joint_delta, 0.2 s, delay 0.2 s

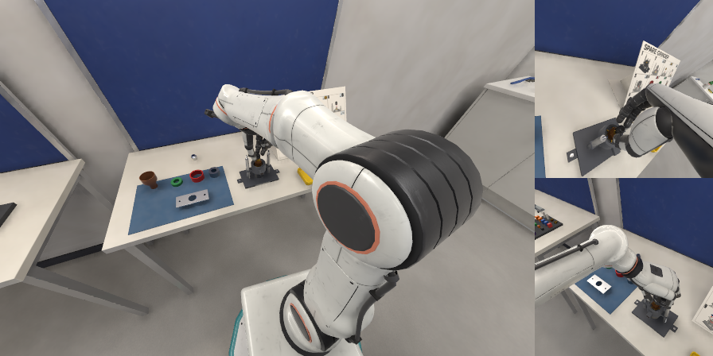R joints -14 -1 107 -56 68 55, 600 31 135, 1 0 -100, 72 -69 1, 24, tips 21 43 177, 34 89 178, 9 89 178, -14 57 94, -31 55 85. Torso joints 364. Camera 20 137 592, 68 -17 -72, -25 -97 0

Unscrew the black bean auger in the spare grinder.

R500502498499504496491t500506500i500494500m500496500r500500500l501500499
